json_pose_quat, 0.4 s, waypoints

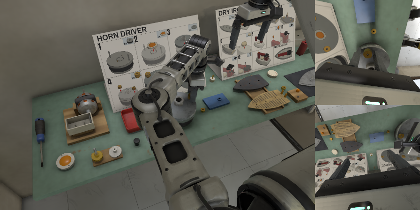R 506 -229 271, 0 0 -100, 0 100 0, 110. L 515 -41 88, 0 0 -100, -93 37 0, 36. Base. Camera 37 322 677, 61 -28 -74, -43 -90 -1
{"right": {"position": [0.506, -0.229, 0.271], "rotation": [0.000, 0.000, 1.000, 0.000], "gripper": 0.110}, "left": {"position": [0.515, -0.041, 0.088], "rotation": [0.001, 0.560, -0.829, 0.000], "gripper": 0.036}, "base": [0.000, 0.000, 0.000]}

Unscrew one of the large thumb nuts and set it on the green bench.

{"left": {"position": [0.515, -0.041, 0.084], "rotation": [0.001, 0.559, -0.829, 0.000]}}
